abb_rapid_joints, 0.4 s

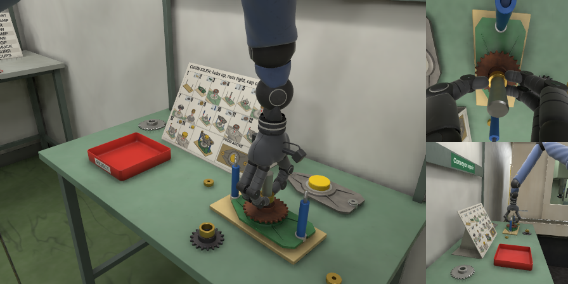R joints 15 126 -72 121 -29 8 -40, 229 -794 76, 1 0 -100, -74 68 0, 27, tips 0 -26 158, 15 23 160, -15 22 160. Torso joints 703. Base. Camera -477 -731 562, 90 8 -44, 9 -100 0
MoveAbsJ [14.9,125.6,-71.9,120.8,-29.2,7.7,-40.0], vmax, fine, tool0;
g_MoveTo 26.6;
Set_thumb [0.0,-26.3,157.8];
Set_index [15.2,23.3,160.0];
Set_middle [-15.2,22.4,159.9];
Set_torso [703.0];
Set_base [0.0,0.0,0.0];

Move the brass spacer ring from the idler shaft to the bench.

MoveAbsJ [16.0,133.2,-69.1,122.9,-31.2,14.0,-39.6], vmax, fine, tool0;
g_MoveTo 12.1;
Set_thumb [0.0,-20.6,155.6];
Set_index [15.2,16.7,157.3];
Set_middle [-15.2,16.9,157.2];
